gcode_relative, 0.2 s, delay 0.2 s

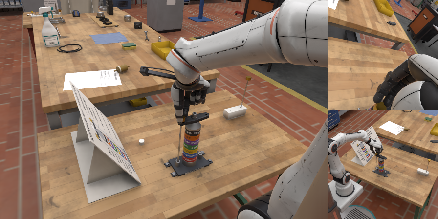R 519 -5 257, 1 0 -100, 84 -55 0, 14, tips 21 49 176, 34 81 178, 8 87 178, -14 61 79, -31 59 72. Base. Camera -100 295 725, 78 -30 -55, -34 -94 3

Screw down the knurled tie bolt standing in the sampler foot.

G91 G1 X0.5 Y-0.1 Z0.0 A0.2 B0.2 C-8.2 S0.0
